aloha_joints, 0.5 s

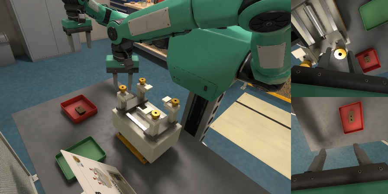R joints 102 79 -76 116 -76 112 -48, 439 -437 329, 0 0 -100, 100 -4 0, 68. L joints 129 -3 -112 97 -51 66 136, 439 -135 269, 0 0 -100, 79 -61 0, 40. Torso joints 592. Base. Camera 772 279 631, -59 -52 -61, -70 71 7
[2.244, -0.057, -1.954, 1.695, -0.887, 1.156, 2.379, 0.36, 1.774, 1.379, -1.318, 2.026, -1.328, 1.955, -0.834, 0.62, 0.592, 0.000, 0.000, 0.000]

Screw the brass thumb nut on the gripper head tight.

[2.295, -0.078, -2.004, 1.690, -0.819, 1.115, 2.665, 0.32, 1.774, 1.379, -1.318, 2.026, -1.328, 1.955, -0.834, 0.62, 0.592, 0.000, 0.000, 0.000]
